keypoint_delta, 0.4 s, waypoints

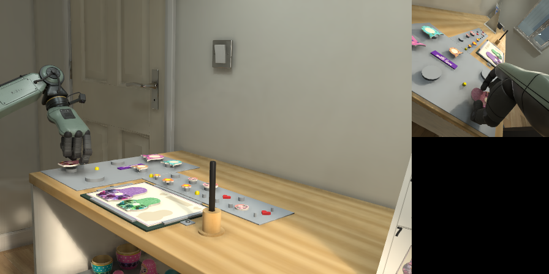R -359 314 1258, 0 100 0, 66 0 -75, 18, tips 22 30 129, 23 81 131, 8 55 76, -14 52 67. Camera 1140, 0 18 98, 100 -3 0

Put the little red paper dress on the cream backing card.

R601491377510501488489501512t500504498i501493498m500500500r500500500
